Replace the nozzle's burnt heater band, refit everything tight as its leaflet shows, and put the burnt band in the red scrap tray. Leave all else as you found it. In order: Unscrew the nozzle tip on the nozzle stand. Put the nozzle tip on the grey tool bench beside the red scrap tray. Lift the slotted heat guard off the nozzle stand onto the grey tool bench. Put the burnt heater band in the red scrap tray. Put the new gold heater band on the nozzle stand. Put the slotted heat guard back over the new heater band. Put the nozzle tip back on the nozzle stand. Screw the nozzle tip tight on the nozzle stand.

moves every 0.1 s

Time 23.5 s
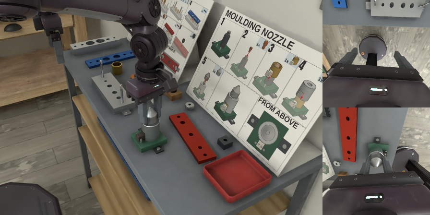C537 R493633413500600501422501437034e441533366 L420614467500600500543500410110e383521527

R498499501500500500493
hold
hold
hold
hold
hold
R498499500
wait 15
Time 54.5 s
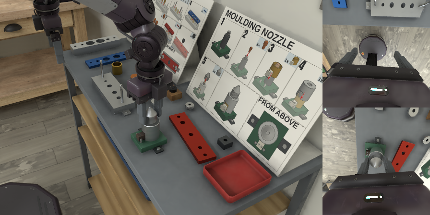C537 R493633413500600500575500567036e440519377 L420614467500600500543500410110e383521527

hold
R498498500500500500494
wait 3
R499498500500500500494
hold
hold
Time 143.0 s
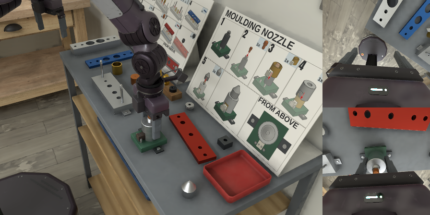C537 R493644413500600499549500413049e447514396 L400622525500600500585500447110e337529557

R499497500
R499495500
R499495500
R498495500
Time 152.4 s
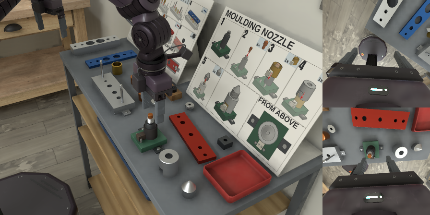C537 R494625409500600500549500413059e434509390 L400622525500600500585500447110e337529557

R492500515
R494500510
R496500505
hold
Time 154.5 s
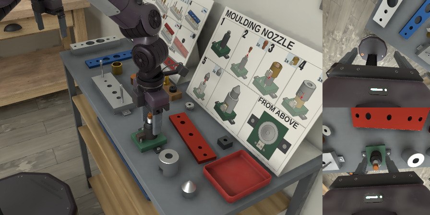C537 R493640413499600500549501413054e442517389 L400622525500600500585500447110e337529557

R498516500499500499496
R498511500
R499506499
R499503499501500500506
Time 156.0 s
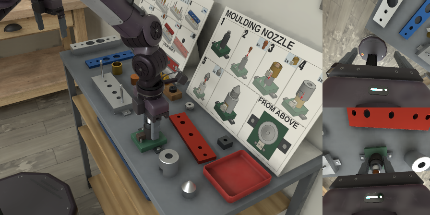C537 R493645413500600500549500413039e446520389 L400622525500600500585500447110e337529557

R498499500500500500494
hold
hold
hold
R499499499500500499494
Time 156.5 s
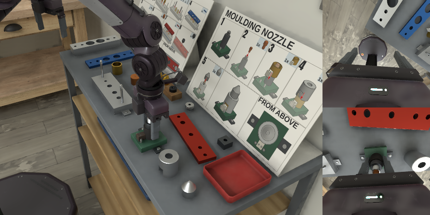C537 R493645413500600500549500413038e445521389 L400622525500600500585500447110e337529557

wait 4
R499498499
hold
R499497499
R499495499
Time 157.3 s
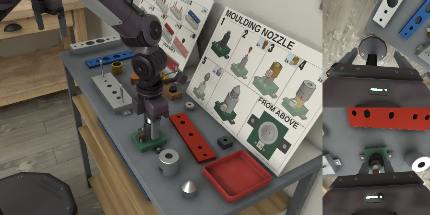C537 R493645413500600500549500413038e445520388 L400622525500600500585500447110e337529557

R499494499
R499495499
R499495499
R499493499
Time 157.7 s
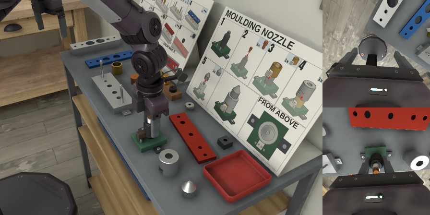C537 R493643413500600500549500413038e444519388 L400622525500600500585500447110e337529557

R499492499
R499493499
R499493499
R499493499
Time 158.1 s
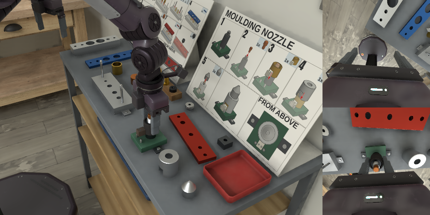C537 R493640413500600500549500413038e443518388 L400622525500600500585500447110e337529557

R499493499
R499493499
R499493499
R499493499
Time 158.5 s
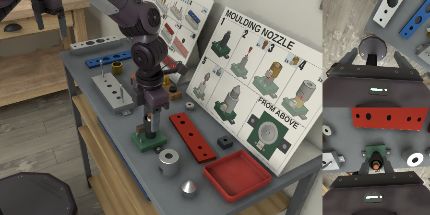C537 R493638413500600500549500413038e441517388 L400622525500600500585500447110e337529557

R499493499
R499493499
R498493499
R498493499
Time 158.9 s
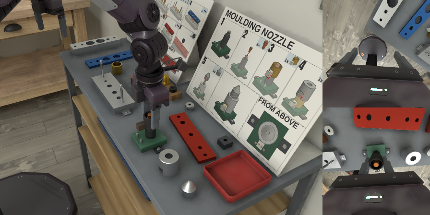C537 R493635413500600500549500413038e440515388 L400622525500600500585500447110e337529557

R499493499
R499493499
R499493499
R498493499
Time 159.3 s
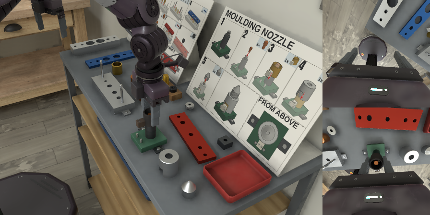C537 R493633413500600500549500413038e439514389 L400622525500600500585500447110e337529557

R498495499
R499497500
hold
hold
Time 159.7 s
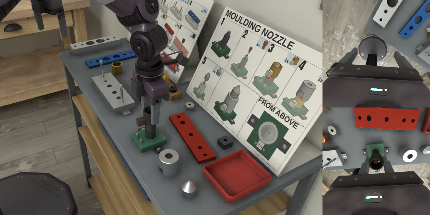C537 R493632412500600500548500413038e438513389 L400622525500600500585500447110e337529557

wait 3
R498499500
hold
hold
R499495500
R499489500
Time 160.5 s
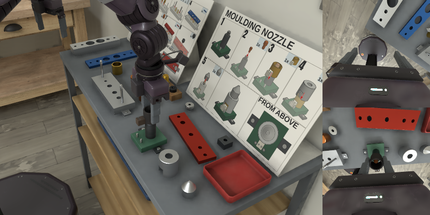C537 R493631413500600500549500413038e438513389 L400622525500600500585500447110e337529557

R498482500
R499477499
R504479496500502501500
R512484492500504501500
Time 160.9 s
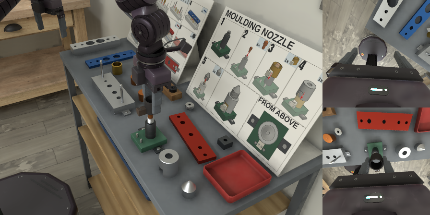C537 R495622412500600500547500412038e434510389 L400622525500600500585500447110e337529557

R520492487500506500500
R525498485500508500500
R526501483500510500500
R526501482499510499500
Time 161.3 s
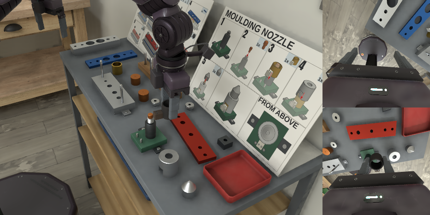C537 R505621406499600500536501407038e439512391 L400622525500600500585500447110e337529557

R525500482499509499500
R525501482500509500500
R526503482500510500500
R526506483500510499500
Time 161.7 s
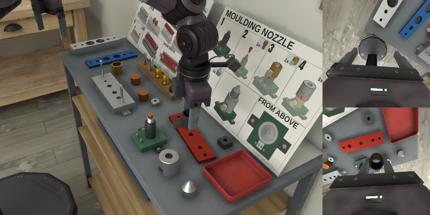C537 R519623397499600500520500402038e448518393 L400622525500600500585500447110e337529557

R525508482500510499500
R524509481500510499500
R524508482499510500500
R524508483499510500500
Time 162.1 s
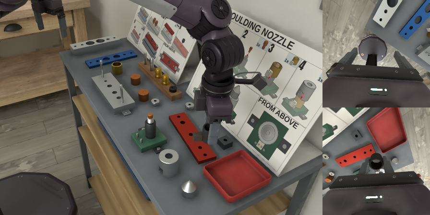C537 R531627389499600500505500400038e457527397 L400622525500600500585500447110e337529557

R524509483500510499500
R524509483500510499500
R521508484500509499500
R518507485500508499500
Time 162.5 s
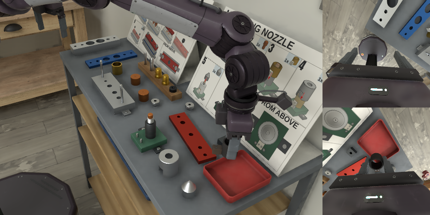C537 R542632382499600501490500401038e466540403 L400622525500600500585500447110e336529557

R515509488500506499500
R509517492499504500500
R503523496499503500500
R500524499500501499500
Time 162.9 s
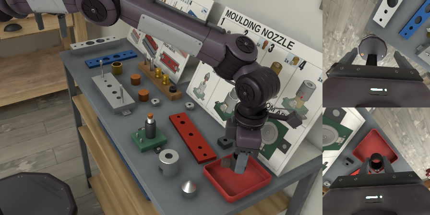C537 R546641379499600500484499401038e470550408 L400622525500600500585500447110e336529557

R498521500
R497514500
R496507501
R496501501
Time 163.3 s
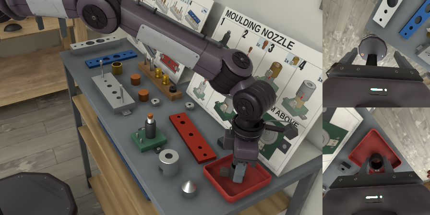C537 R546647379499600500484500401038e470554407 L400622525500600500585500447110e336529557

hold
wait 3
R496497500
R495497501
hold
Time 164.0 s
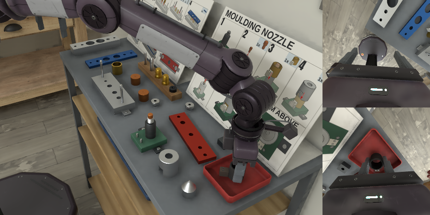C537 R546647379500600500484500401038e470553407 L400622525500600500585500447110e336529557

hold
hold
hold
hold
R497499500
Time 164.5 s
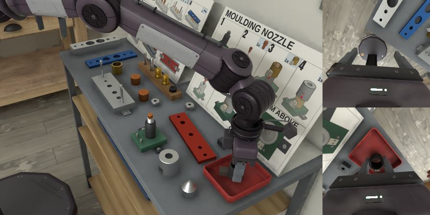C537 R546647379499600500484500401038e470553407 L400622525500600500585500447110e336529557

hold
R496499500
R496499501
R496500500
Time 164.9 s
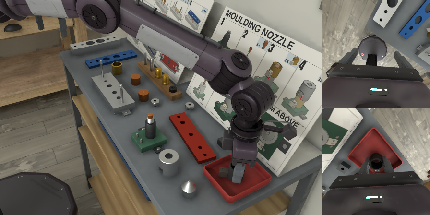C537 R546648379499600500484500401038e470553407 L400622525500600500585500447110e336529557

hold
R497499500
R497499501
R497500500
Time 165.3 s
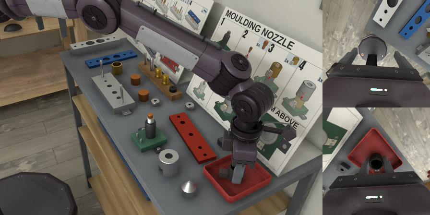C537 R546648379499600500484500401038e470554407 L400622525500600500585500447110e336529557

hold
R496499500
R496498500
hold
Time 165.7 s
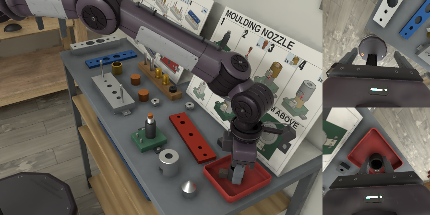C537 R546649379500600500484500401038e470554407 L400622525500600500585500447110e336529557

hold
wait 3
R497498500500500500514
hold
hold
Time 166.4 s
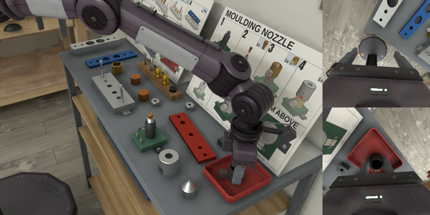C537 R546649379499600500484500401044e470554407 L400622525500600500585500447110e337529557

hold
hold
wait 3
R497492501
R497485501
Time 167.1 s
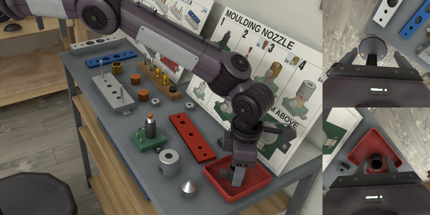C537 R546648379499600500484500401052e470554407 L400622525500600500585500447110e336529557

R496476501
R494470502500501499500
R490470507500502499500
R485473511500502500500
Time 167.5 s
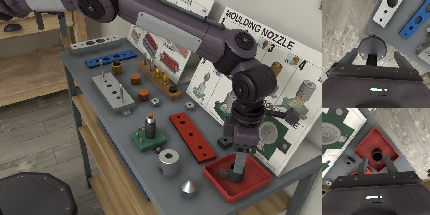C537 R545637381501600500482500402052e468546406 L400622525500600500585500447110e336529557

R481476513500503500500e491482490
R480480515500503501500
R479483516500503501500e487479489
R478484517500504500500
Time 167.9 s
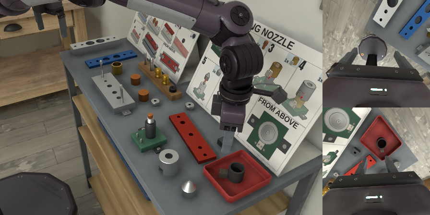C537 R537628387500600500478500402052e462536399 L400622525500600500585500447110e336529557

R474481522500505500500
R471481527500506500500
R471486531500507501500
R473492534500508501500
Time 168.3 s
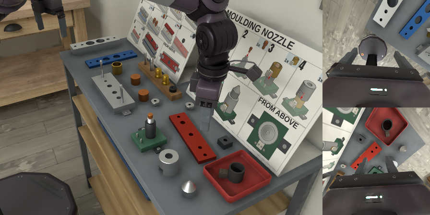C537 R527621397501600500470500404052e453527392 L400622525500600500585500447110e336529557

R475496536500509500500
R475498537500509500500
R474498537501509500500
R473498536501509501505
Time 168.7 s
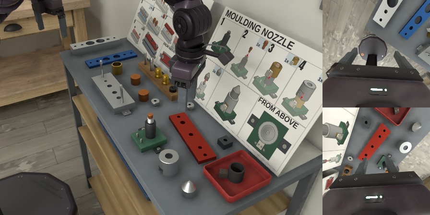C537 R515620415501600500456500410052e448525388 L400622525500600500585500447110e337529557

R474498536500508501500
R474499536500509500500
R475499537501509500497e504502501
R475499537501509500500e506497507
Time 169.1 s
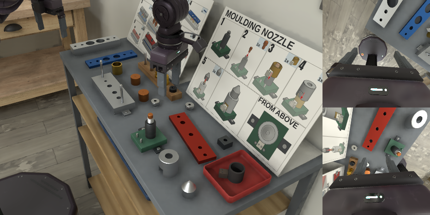C537 R504620432500600500444500417057e448526387 L400622525500600500585500447110e337529557

R474500536500509500500
R473499536500509500500e510501510
R474499537501509500500e511500512
R474499537501509501500e512499515
